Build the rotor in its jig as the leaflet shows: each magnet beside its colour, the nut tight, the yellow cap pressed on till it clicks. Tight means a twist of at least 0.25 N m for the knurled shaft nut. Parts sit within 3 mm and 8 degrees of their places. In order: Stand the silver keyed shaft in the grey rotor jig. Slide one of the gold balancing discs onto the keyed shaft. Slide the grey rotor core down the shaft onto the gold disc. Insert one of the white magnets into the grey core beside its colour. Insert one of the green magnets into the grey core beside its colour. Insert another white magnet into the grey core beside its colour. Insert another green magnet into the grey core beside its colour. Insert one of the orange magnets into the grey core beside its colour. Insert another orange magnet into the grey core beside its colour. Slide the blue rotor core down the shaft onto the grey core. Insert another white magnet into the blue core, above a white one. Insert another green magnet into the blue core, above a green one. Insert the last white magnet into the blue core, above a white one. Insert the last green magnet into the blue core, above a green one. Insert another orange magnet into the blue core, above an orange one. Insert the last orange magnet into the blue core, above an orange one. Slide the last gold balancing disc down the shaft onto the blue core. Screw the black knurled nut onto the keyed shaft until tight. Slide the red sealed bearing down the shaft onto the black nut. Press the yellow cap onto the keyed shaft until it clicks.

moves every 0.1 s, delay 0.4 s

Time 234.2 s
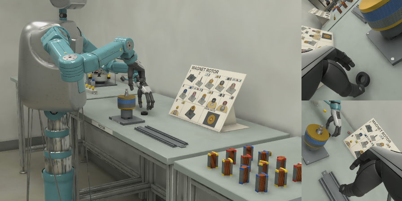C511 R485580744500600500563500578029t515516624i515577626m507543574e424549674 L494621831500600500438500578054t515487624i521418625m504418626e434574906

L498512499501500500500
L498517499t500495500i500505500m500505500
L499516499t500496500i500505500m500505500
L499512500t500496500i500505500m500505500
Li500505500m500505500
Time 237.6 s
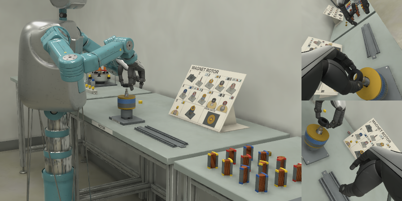C511 R485579745500600500563500578029t515516624i515577626m507543574e424549674 L471585796500600500419500559032t515477624i521431625m504430625e453572875

L499515500
L500513500
L500510500
L500508500
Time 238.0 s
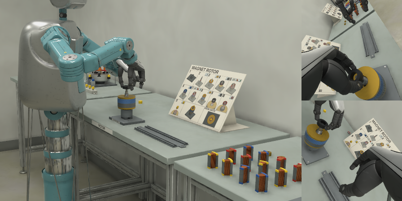C511 R485580745500600500563500578029t515516624i515577626m507543574e424549674 L471589796498600501419498559032t515477624i521431625m504430625e452574875

L499507500500500501500
L499506500
hold
hold
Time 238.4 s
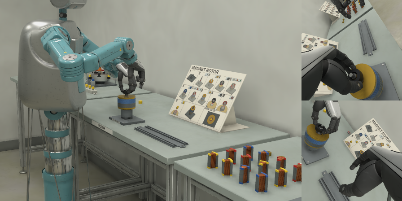C511 R485579745500600500563500578029t515516624i515577626m507543574e424549674 L471594796498600501419498559032t515477624i521431625m504431625e450576877

L501502500499500499500t501491498i500507499m500504499
L504503499499500498500t501497500i500502500m500501500
L508504497499500498500t499500500i500499500m500499500
L513505495t499500500i500497500m500497500
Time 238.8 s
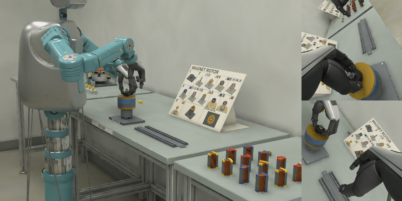C511 R485580745500600500563500578029t515516624i515577626m507543574e424549674 L471595796497600501419497559032t515477624i521431625m504430625e449576877

L517504498t499498499i500496500m500496500
L520502503t499495499i500496500m500496500
L521501502t499493499i500494500m500494500
L520501496i500494500m500494500
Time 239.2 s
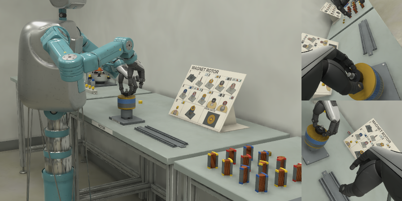C511 R485579745500600500563500578029t515516624i515577626m507543574e424549674 L473596795499600500419500559038t515483625i521431625m504431625e449577877

L513501488t503490500
L505499482t505490500
L497499480t508491500i500499500
L490500482t509494500
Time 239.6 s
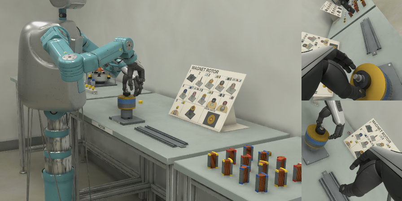C511 R485579745500600500563500578029t515516624i515577626m507543574e424549674 L480597796499600500419499559052t511492624i521425625m504425625e450575877

L484500487t511497501
L480500494t511503501
L481501503t508508502
L486502511t503512501
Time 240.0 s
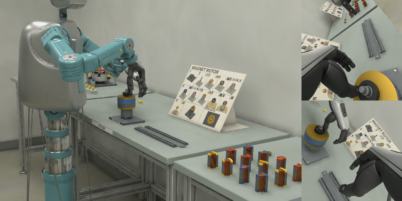C511 R485580745500600500563500578029t515516624i515577626m507543574e424549674 L482597791499600500419500559045t508482623i521422625m504421625e451575873

L494502517t499513501
L502501519t496512501e498497519
L510500518t494510501
L516500514t489505500
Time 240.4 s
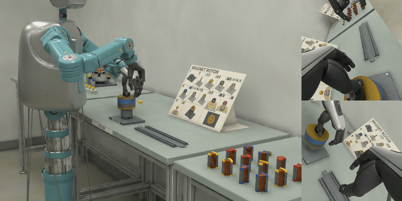C511 R485580744500600500563500578029t515516624i515577626m507543574e424549674 L475597788500600499419500559039t523475624i521422625m504421625e450577871

L519500506t488499500
L519500497t490492500
L514499489t492487500
L507499483t497484500
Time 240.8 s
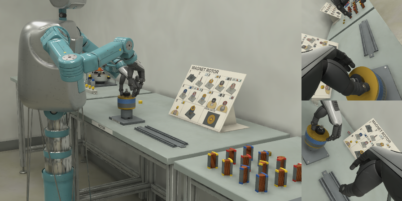C511 R485579744500600500563500578029t515516624i515577626m507543574e424549674 L475597794499600499419500559055t527492625i521422625m504421625e449576877

L498499481t502484500
L491499482t507486500
L485499487t511492501
L481500492
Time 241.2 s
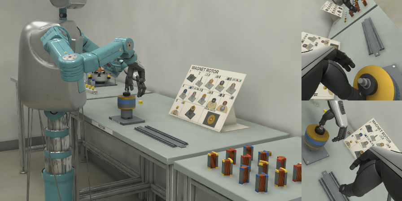C511 R485579745500600500563500578029t515516624i515577626m507543574e424549674 L482597794499600500419499559060t509497624i521422625m504421625e451575876

L481501502t512506502
L485502511t509512502
L493502518t505516502
L501502520t499518501
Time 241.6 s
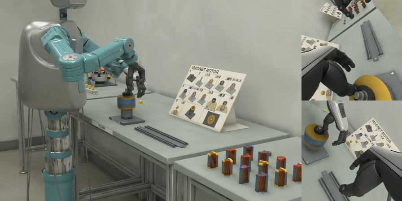C511 R485580744500600500563500578029t515516624i515577626m507543574e424549674 L479597788500600499420500559036t509473622i521422625m504421625e451575870

L509501518t495515501
L516501514t493511500
L519500507t492503500
L519500498t491495500
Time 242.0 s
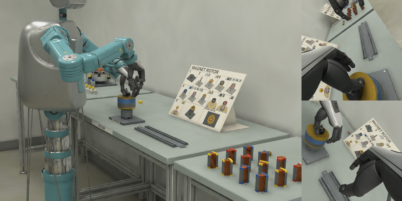C511 R485580744500600500563500578029t515516624i515577626m507543574e424549674 L474597790500600499419500559040t525476624i521422625m504421625e450577873

L515500489t490490500
L509500483t490485500
L500499480t497483500
L492499481t504482500
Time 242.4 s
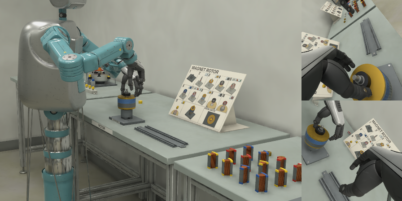C511 R485579745500600500563500578029t515516624i515577626m507543574e424549674 L478597796499600500419499559063t524499624i521422625m504421625e449576878

L484499486t510486501
L480499492t515492501e499502495
L480500500t516501502
L484501509t512509502
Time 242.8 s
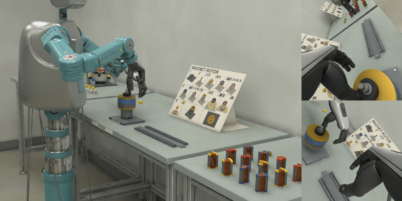C511 R485580745500600500563500578029t515516624i515577626m507543574e424549674 L482597791499600500419499559056t502492623i521422625m504421625e451575873

L492502517t508515503
L498502519t503520503
L502502515t497521503
L503502508t492517501
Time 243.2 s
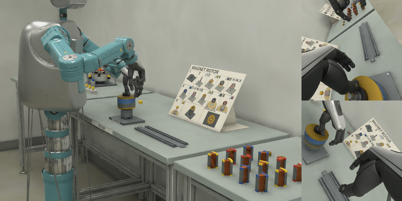C511 R485580744500600500563500578029t515516624i515577626m507543574e424549674 L476596788500600499420500560032t513468622i521422625m504421625e451575871

Lt491510500
Lt492503500
Lt492498500
Lt493495500
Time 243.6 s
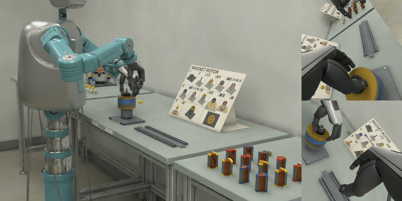C511 R485579744500600500563500578029t515516624i515577626m507543574e424549674 L474597793499600499419500559048t526484624i521422625m504421625e449576876

Lt494493500
Lt496492500
Lt497491500
Lt498489500
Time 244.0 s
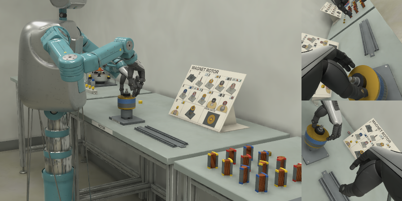C511 R485579745500600500563500578029t515516624i515577626m507543574e424549674 L475597794499600500419500559058t516495624i521422625m504421625e449576877

Lt498488499
Lt498487499
Lt498486499
Lt499485499
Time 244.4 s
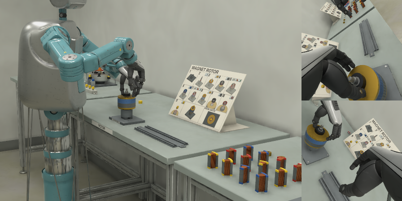C511 R485579745500600500563500578029t515516624i515577626m507543574e424549674 L474597794499600500419500559055t514492624i521422625m504421625e449576877

L507500502t499485499
L514500506t499484499
L519499504t500483498
L520500498t500482498
L515500489t503483498
L507500483t506489499
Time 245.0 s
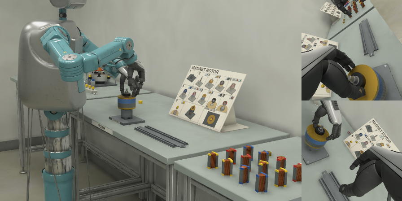C511 R485579745500600500563500578029t515516624i515577626m507543574e424549674 L475597795499600500419499559054t514491624i521422625m504421625e449576877

L499500482t506496500
L493500484t505502501
L487500488t504506501
L483500493t503509502
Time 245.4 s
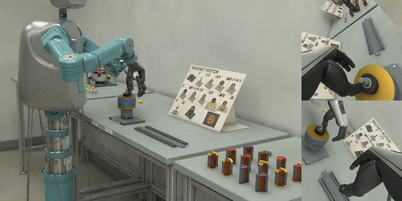C511 R485580745500600500563500578029t515516624i515577626m507543574e424549674 L482597795499600500419500559040t511477623i521422625m504421625e451575877

L483501502t502511502
L486501510t501514502
L492502516t498515501
L499502520t494516501
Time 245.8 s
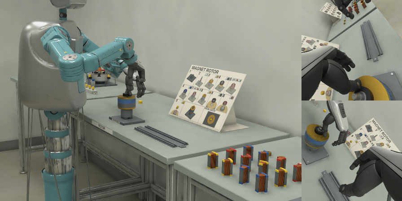C511 R485580744500600500563500578029t515516624i515577626m507543574e424549674 L480597788499600500419500559035t516472623i521422625m504421625e451575871

L498501519t491513500
L493500516t490507500
L491499509t492501500
Lt498495500e501498504
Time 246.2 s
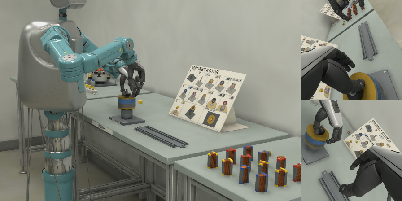C511 R485580744500600500563500578029t515516624i515577626m507543574e424549674 L474597790500600499419500559043t523479624i521422625m504421625e450577873

Lt501493500
hold
hold
L501501500t501497500i500504500m501504500
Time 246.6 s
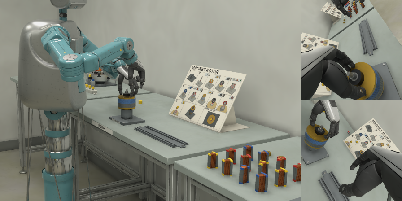C511 R485580745500600500563500578029t515516624i515577626m507543574e424549674 L472597796500600499419500559056t514492624i521422625m504421625e448577878

L501501499t500495500i500505500m501505500
Li500505500m500505500
Lt500496500i500505500m500505500
Lt500496500i500505500m500505500
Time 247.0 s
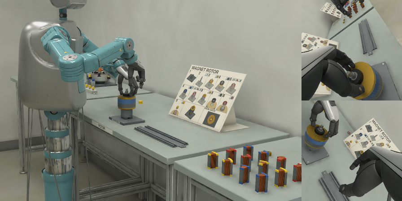C511 R485580745500600500563500578029t515516624i515577626m507543574e424549674 L471597796499600500419500559049t515486624i521422625m504421625e448577878

Lt500496500i500505500m500505500
Lt500501500i500505500m500505500
Li500501500m500505500
Lt500493499i500504499m500501499
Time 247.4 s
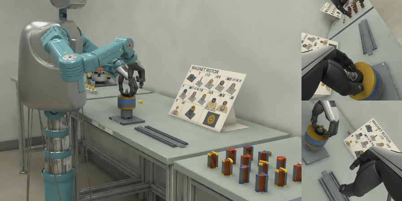C511 R485579744500600500563500578029t515516624i515577626m507543574e424549674 L472597796499600500419500559039t515481624i521428625m504427625e448577878

L500500500500503500500t502479495i500512496m500504498
L499500501500515500500t503467491i499519494m500508497
L500500501500528500500t503469490m500509497
L500500500500536500500t502469490i499520493m500510496
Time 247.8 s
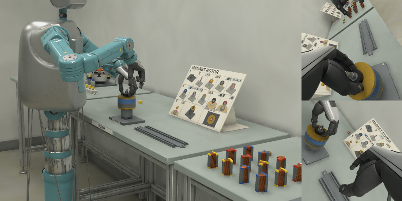C511 R485580744500600500563500578029t515516624i515577626m507543574e424549674 L472597796500600499419500559035t515482625i521431626m504433626e448577878

L500500500500537500500t502466488i499523492m501511496
L500500500500537500500m501511496
L500500500500537501500
L500500500500537501500
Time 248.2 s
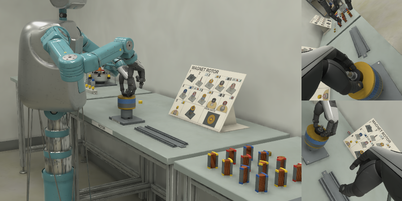C511 R485579745500600500563500578029t515516624i515577626m507543574e424549674 L471597796500600500438500579030t516477624i521432625m504433625e449575882

L500500501499537500500
L500500501499538500500
L500500501500538500500
L500500500500537500500
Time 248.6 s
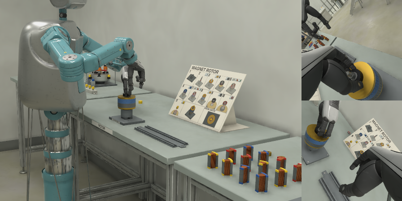C511 R485579745500600500563500578029t515516624i515577626m507543574e424549674 L471597796499600501487499599030t517477624i520432625m504433625e452568887

L500500500500537500500t500467488
L500500501500537500500
L500500501500535500500
L500500500501522500500
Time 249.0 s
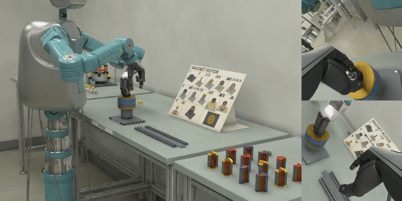C511 R485580744500600500563500578029t515516624i515577626m507543574e424549674 L471597796500600500540500592030t517477624i520432625m504433625e456564882

L500500500501509500500
hold
hold
hold
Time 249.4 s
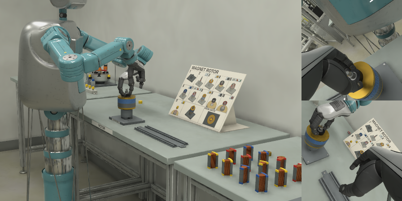C511 R485580744500600500563500578029t515516624i515577626m507543574e424549674 L471597797499600500579500561030t516477624i520432625m504433625e461560871

hold
L500500500500507500500
L500500500500514500500
L500500500500517500500t499467488
L500500500500518500500e505489487
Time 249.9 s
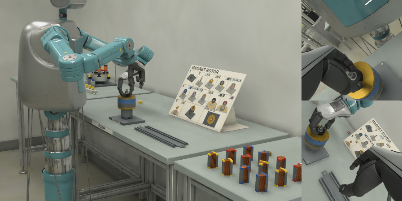C511 R485580745500600500563500578029t515516624i515577626m507543574e424549674 L471597797499600501581500558030t516477624i520432625m504433625e462559869

L500500500500518500500e507484488
L500500500500518500500e507482489
L500500500500518500500e506483488
L500500500500518500500e505483487
